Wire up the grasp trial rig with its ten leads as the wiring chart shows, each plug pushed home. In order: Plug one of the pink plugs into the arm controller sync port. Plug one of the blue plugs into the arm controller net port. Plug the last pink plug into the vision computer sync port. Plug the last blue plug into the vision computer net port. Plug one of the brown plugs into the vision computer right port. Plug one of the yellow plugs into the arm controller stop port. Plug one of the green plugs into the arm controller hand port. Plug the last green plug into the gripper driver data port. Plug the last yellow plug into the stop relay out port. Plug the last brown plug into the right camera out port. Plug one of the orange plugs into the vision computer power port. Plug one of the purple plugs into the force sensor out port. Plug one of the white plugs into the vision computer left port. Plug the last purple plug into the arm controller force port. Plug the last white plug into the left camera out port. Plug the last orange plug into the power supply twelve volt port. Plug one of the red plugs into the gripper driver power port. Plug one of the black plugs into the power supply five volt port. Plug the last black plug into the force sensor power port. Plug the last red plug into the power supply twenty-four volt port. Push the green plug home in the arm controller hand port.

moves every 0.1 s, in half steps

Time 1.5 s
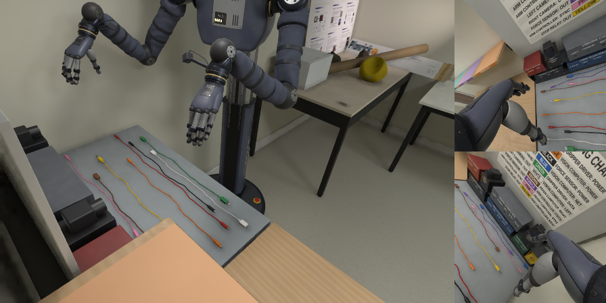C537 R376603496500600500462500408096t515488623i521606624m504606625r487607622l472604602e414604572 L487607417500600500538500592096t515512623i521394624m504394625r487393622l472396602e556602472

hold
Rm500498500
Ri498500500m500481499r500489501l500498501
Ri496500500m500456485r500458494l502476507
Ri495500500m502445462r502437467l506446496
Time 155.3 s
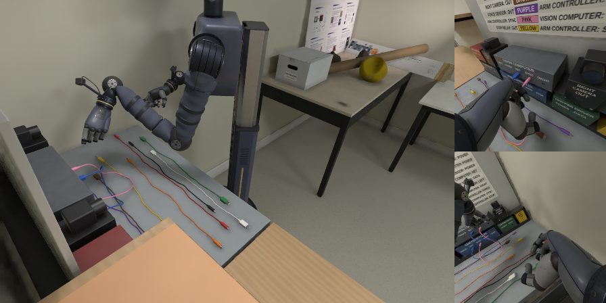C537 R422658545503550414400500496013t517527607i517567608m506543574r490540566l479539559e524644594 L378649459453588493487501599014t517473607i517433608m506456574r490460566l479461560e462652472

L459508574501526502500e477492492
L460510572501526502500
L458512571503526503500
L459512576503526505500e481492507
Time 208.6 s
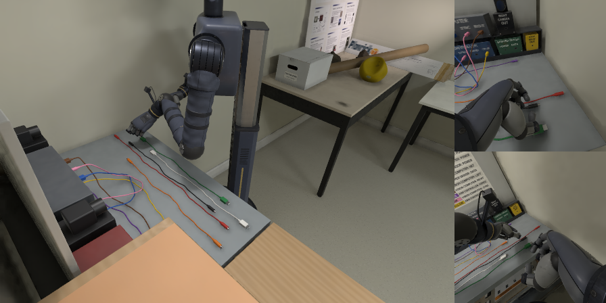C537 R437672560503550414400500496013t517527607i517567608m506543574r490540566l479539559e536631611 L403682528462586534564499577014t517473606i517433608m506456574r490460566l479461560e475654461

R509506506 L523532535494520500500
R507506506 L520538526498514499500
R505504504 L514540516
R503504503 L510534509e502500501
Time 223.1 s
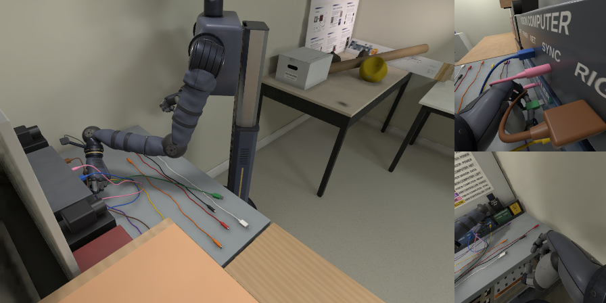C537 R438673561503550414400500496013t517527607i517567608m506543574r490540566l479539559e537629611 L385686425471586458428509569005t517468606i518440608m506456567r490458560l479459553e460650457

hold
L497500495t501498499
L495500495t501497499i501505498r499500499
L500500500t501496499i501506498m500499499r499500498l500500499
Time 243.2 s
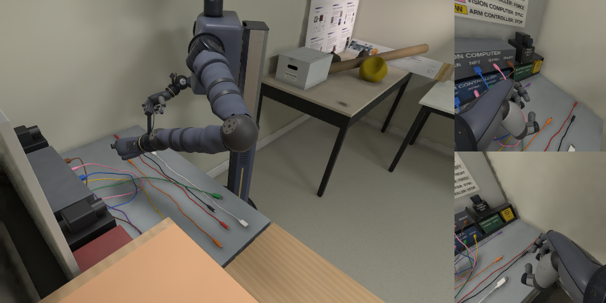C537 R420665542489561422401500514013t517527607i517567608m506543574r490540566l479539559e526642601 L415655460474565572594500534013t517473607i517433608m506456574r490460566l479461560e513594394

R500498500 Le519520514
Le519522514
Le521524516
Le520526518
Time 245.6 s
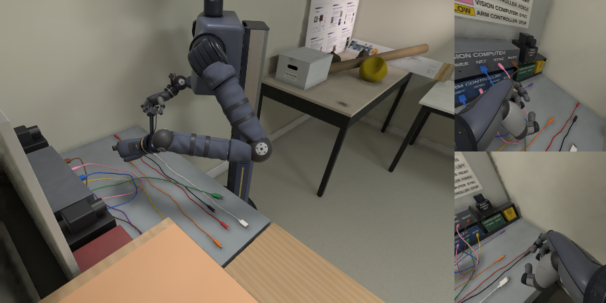C537 R419665539492561421401500510013t517527607i517567608m506543574r490540566l479539559e524641601 L418655457471565571593500537013t517473607i517433608m506456574r490460566l479461560e534633434

B500500531
B500500537
R501500498 B500500542
L502500499 B500500547
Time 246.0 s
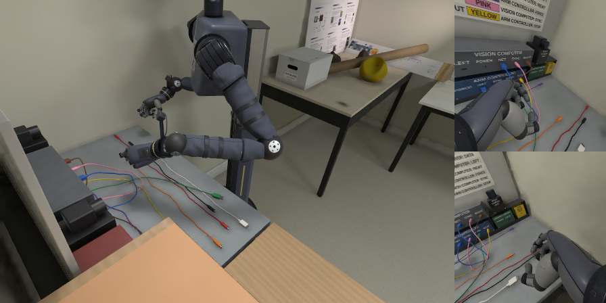C537 R419665529501561421400500499013t517527607i517567608m506543574r490540566l479539559e515641603 L427655448463565567588500548013t517473607i517433608m506456574r490460566l479461560e543633438

B500500553
B500500559
B500500563
B500500567
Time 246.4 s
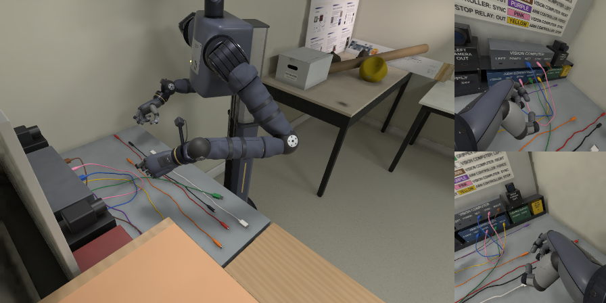C537 R420665513516561422402500481013t517527607i517567608m506543574r490540566l479539559e502641604 L443655435452565559578500563013t517473607i517433608m506456574r490460566l479461560e559632446

R500500500500498500500 B500500571
B500500574
B500500577
B500500580
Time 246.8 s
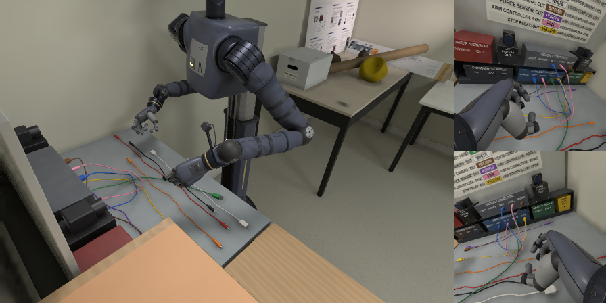C537 R425665495534561428409500458013t517527607i517567608m506543574r490540566l479539559e484642602 L465655424440565546561500579013t517473607i517433608m506456574r490460566l479461560e575632461

B500500582
B500500583
B500500584
B500500584
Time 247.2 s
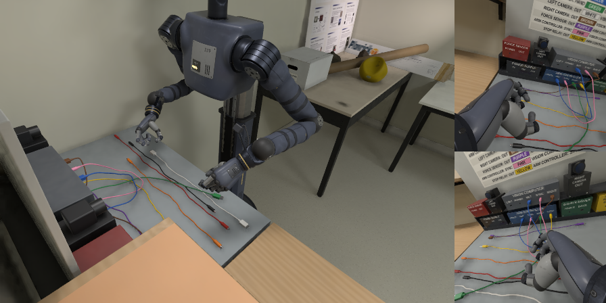C537 R436665476551561439423500436013t517527607i517567608m506543574r490540566l479539559e466642595 L492655418430565530539500592013t517473607i517433608m506456574r490460566l479461560e589632481

B500500584
B500500584
B500500582
B500500580
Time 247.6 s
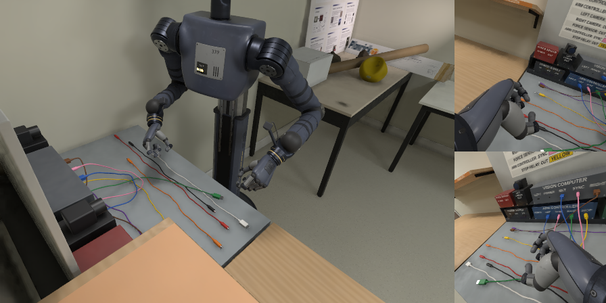C537 R451665461564561454441500419013t517527607i517567608m506543574r490540566l479539559e449642584 L520655418425565511515500599013t517473607i517433608m506456574r490460566l479461560e598632504

B500500578
B500500575
B500500571
B500500567
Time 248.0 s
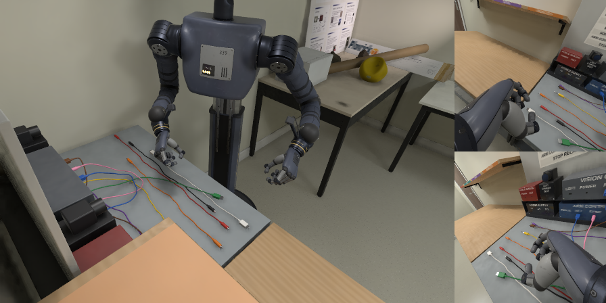C537 R467665451573561469461500408013t517527607i517567608m506543574r490540566l479539559e438642570 L544655425424565494492500600013t517473607i517433608m506456574r490460566l479461560e601632527

B500500563
B500500559
B500500554
B500501548
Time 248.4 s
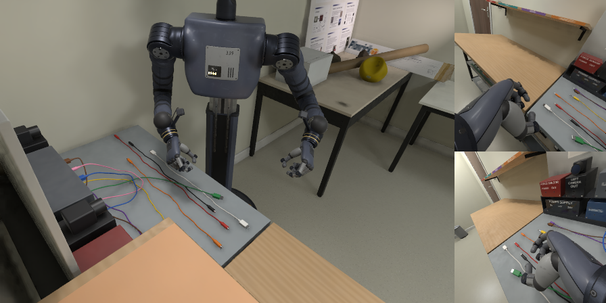C537 R480665446577561483478500403013t517527607i517567608m506543574r490540566l479539559e431642557 L561655434426565481475500597013t517473607i517433608m506456574r490460566l479461560e599632545

B500501542
B500501537
B499501531
L498500499 B499501524
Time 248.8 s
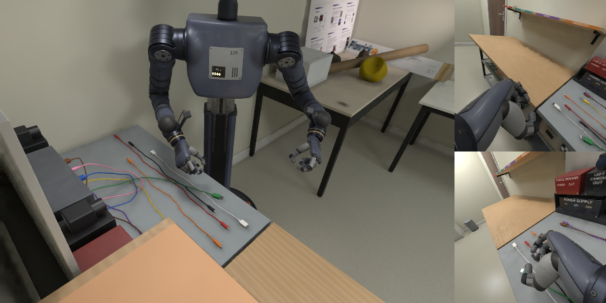C537 R489665444579561491488500401013t517527607i517567608m506543574r490540566l479539559e428642549 L570655441429565473465500594013t517473607i517433608m506456574r490460566l479461560e596632556

B500501517
R498500499500502500500 L499500498 B500501510
L499500498 B500501504
hold
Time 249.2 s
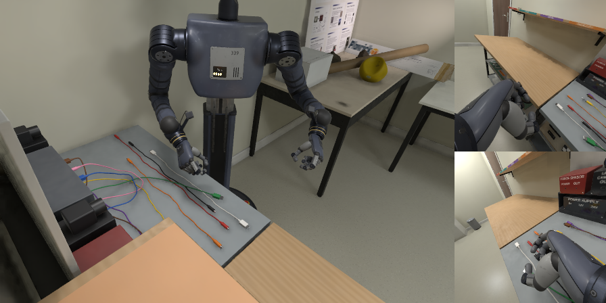C537 R491665443579561492490500401013t517527607i517567608m506543574r490540566l479539559e428642547 L572655442429565471462500593013t517473607i517433608m506456574r490460566l479461560e595633559

hold
hold
R502506499501502502500 B500500500
R507514498502506507500e516504502
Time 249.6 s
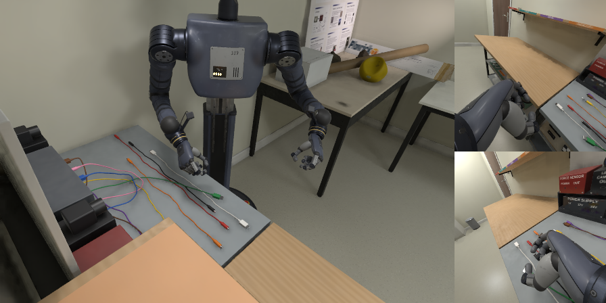C537 R492666443578562492489501401013t517527607i517567608m506543574r490540566l479539559e429642547 L572655442429565471462500593013t517473607i517433608m506456574r490460566l479461560e595633559

R511522497503508511500e522504502
R516526496502510515500e534506503
R519534497503512518500e552506506
R522540496504516522500e566506508
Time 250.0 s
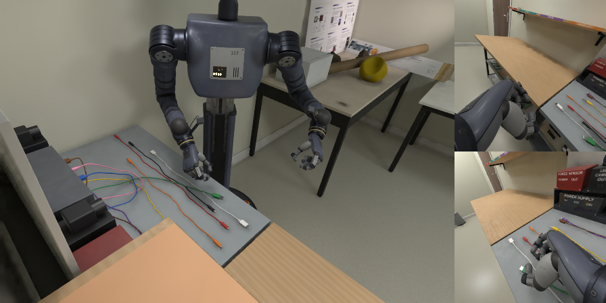C537 R495673442569571487480501402013t517527607i517567608m506543574r490540566l479539559e436643548 L572655442429565471462500593013t517473607i517433608m506456574r490460566l479461560e595633559

R522544494506518524500e573502506
R522546494506516522500e572500503
R520548495506516522500e566500500
R518550497504514522500e557500497
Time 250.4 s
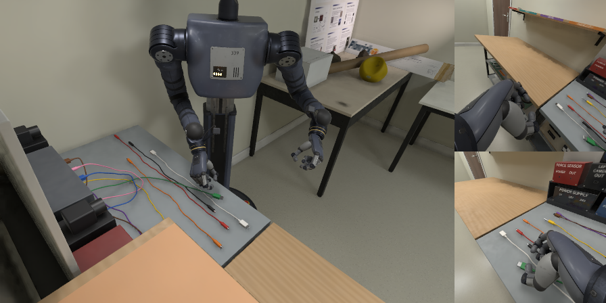C537 R499684441554583483468501405013t517527607i517567608m506543574r490540566l479539559e451643548 L572655442429565471462500593013t517473607i517433608m506456574r490460566l479461560e595633559

R513544497504510516500e531502492
R507538498502508509500e507504489
R501530498500506506500e496506491
R500520500501502504500
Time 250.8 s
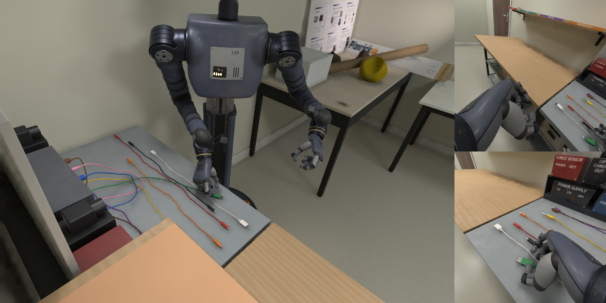C537 R500692440547586481463500407013t517527607i517567608m506543574r490540566l479539559e455644547 L572655442429565471462500593013t517473607i517433608m506456574r490460566l479461560e595633559

R502510501
hold
hold
hold
R498500501
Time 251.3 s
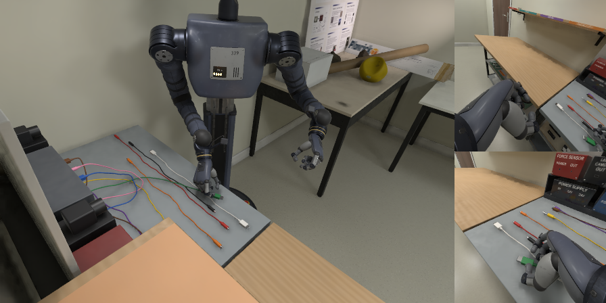C537 R500693440547587482463500407013t517527607i517567608m506543574r490540566l479539559e455644546 L572655442429565471462500593013t517473607i517433608m506456574r490460566l479461560e595633559

hold
R500500500
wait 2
R500504500e490502497
R498510501
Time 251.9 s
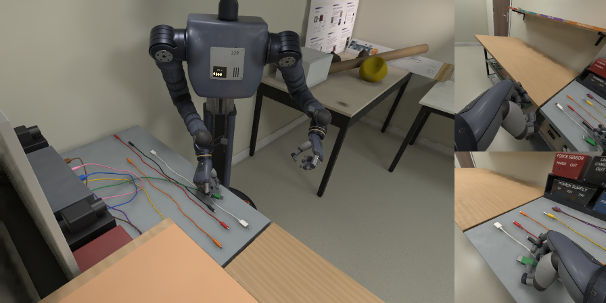C537 R500693441547587482463500407013t517527607i517567608m506543574r490540566l479539559e454644546 L572655442429565471462500593013t517473607i517433608m506456574r490460566l479461560e595633559

R498512501e486502496
R498512501
R498510499e485504494
R500512500499502498500e481506493
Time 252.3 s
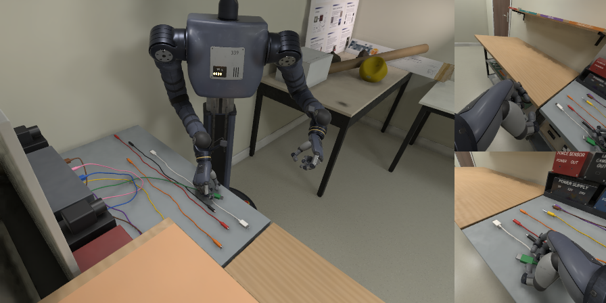C537 R500695441547586482463500407013t517527607i517567608m506543574r490540566l479539559e451645545 L572655442429565471462500593013t517473607i517433608m506456574r490460566l479461560e595632559

R500512500
R500510500e486506492
R500508500
R500506500e484504491
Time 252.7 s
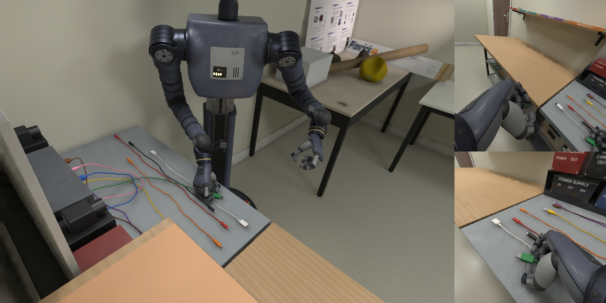C537 R500698441547586481462500407013t517527607i517567608m506543574r490540566l479539559e449646544 L572655442429565471462500593013t517473607i517433608m506456574r490460566l479461560e595633559

R500506500
Re482506489
R500504500
R500504500e482504489
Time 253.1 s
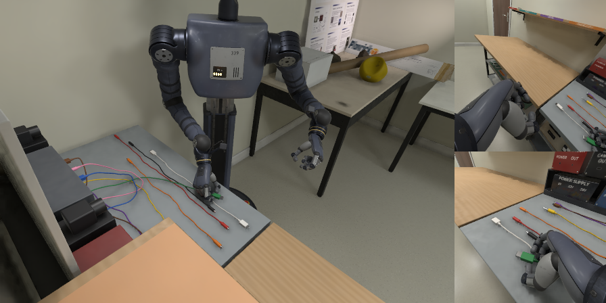C537 R500699441547586481462500407013t517527607i517567608m506543574r490540566l479539559e445647542 L572655442429565471462500593013t517473607i517433608m506456574r490460566l479461560e595633559

R500504500
R500500500e507500504
hold
hold
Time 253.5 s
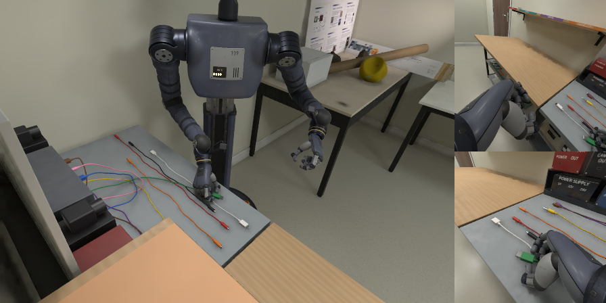C537 R500699441547586481462500407013t517527607i517567608m506543574r490540566l479539559e445647542 L572655442429565471462500593013t517473607i517433608m506456574r490460566l479461560e595633559

hold
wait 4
R500502500t501505500i501495500
hold
Ri500495500
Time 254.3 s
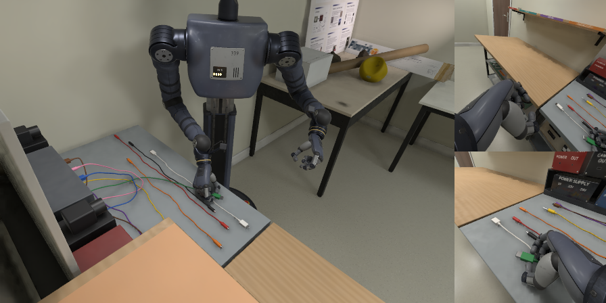C537 R500699441547586481462500407008t517530607i518564608m506543574r490540566l479539559e445647542 L572655442429565471462500593013t517473607i517433608m506456574r490460566l479461560e595633559

Ri500495500
Ri500495500
Rt500498500i500499500
Rt500501499i501497499m500500499
